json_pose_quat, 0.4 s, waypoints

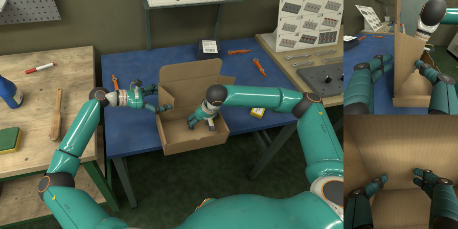R 520 -79 871, 22 5 -97, -4 100 4, 54, tips 0 -37 145, 12 35 146, -12 35 146. L 563 60 1013, 1 -97 -25, -100 0 -1, 48, tips 0 40 145, 12 -26 147, -12 -26 146. Base. Camera 23 181 1608, 60 -17 -78, -23 -97 3
{"right": {"position": [0.520, -0.079, 0.871], "rotation": [0.112, -0.016, 0.993, 0.021], "gripper": 0.054, "thumb": [0.000, -0.037, 0.145], "index": [0.012, 0.035, 0.146], "middle": [-0.012, 0.035, 0.146]}, "left": {"position": [0.563, 0.060, 1.013], "rotation": [0.431, 0.559, -0.559, 0.435], "gripper": 0.048, "thumb": [0.000, 0.040, 0.145], "index": [0.012, -0.026, 0.147], "middle": [-0.012, -0.026, 0.146]}, "base": [0.000, 0.000, 0.000]}

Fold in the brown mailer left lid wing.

{"right": {"position": [0.520, -0.082, 0.858], "rotation": [0.107, -0.012, 0.994, 0.020], "gripper": 0.067, "thumb": [0.000, -0.041, 0.146], "index": [0.012, 0.050, 0.148]}, "left": {"position": [0.565, 0.055, 1.012], "rotation": [0.430, 0.560, -0.558, 0.435], "gripper": 0.041, "thumb": [0.000, 0.040, 0.146], "index": [0.012, -0.018, 0.147], "middle": [-0.012, -0.018, 0.146]}}
